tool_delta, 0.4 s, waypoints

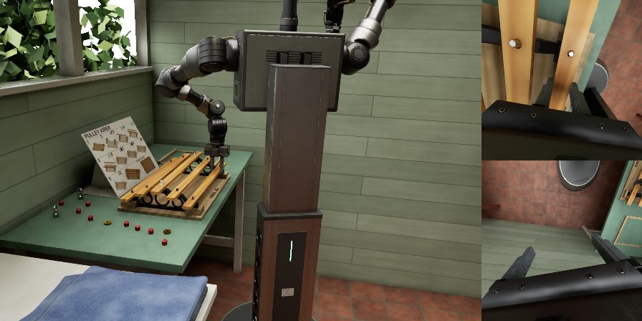R 418 79 1880, 0 100 0, -99 0 -16, 110. L -92 586 1736, 0 100 1, 98 0 -20, 32. Base. Camera 642, 1 30 96, 100 -3 0

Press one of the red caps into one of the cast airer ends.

R499500500 L500500505500503500515 B500500500
